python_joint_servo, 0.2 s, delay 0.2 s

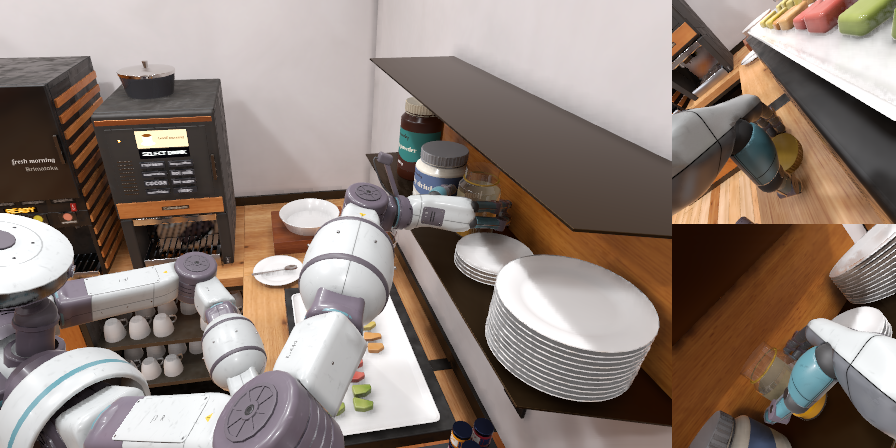R joints 11 119 24 104 42 -70 165, 728 -615 683, 98 -13 -17, -13 -99 0, 102, tips 21 -4 154, 30 119 155, 6 119 154. L joints 100 -14 -104 103 65 -115 157, 418 -280 23, 0 0 -100, -77 -64 0, 91, tips 21 -3 153, 30 -113 155, 6 -114 154. Torso joints 510. Camera -111 -856 1110, 70 50 -51, 58 -81 1
right.servo_j([0.192, 2.081, 0.417, 1.822, 0.741, -1.230, 2.880])
right.gripper.move(0.102)
right.move_thumb(0.021, -0.004, 0.154)
right.move_index(0.030, 0.119, 0.155)
right.move_middle(0.006, 0.119, 0.154)
left.servo_j([1.749, -0.247, -1.809, 1.796, 1.138, -2.005, 2.732])
left.gripper.move(0.091)
left.move_thumb(0.021, -0.003, 0.153)
left.move_index(0.030, -0.113, 0.155)
left.move_middle(0.006, -0.114, 0.154)
torso.move(0.510)

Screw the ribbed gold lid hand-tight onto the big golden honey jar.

right.servo_j([0.184, 2.054, 0.451, 1.830, 0.729, -1.252, 2.856])
right.gripper.move(0.096)
right.move_thumb(0.021, -0.001, 0.154)
right.move_index(0.030, 0.116, 0.155)
right.move_middle(0.006, 0.115, 0.154)
left.servo_j([1.737, -0.245, -1.809, 1.793, 1.124, -2.009, 2.729])
left.gripper.move(0.080)
left.move_thumb(0.021, -0.008, 0.154)
left.move_index(0.030, -0.109, 0.155)
left.move_middle(0.006, -0.111, 0.154)
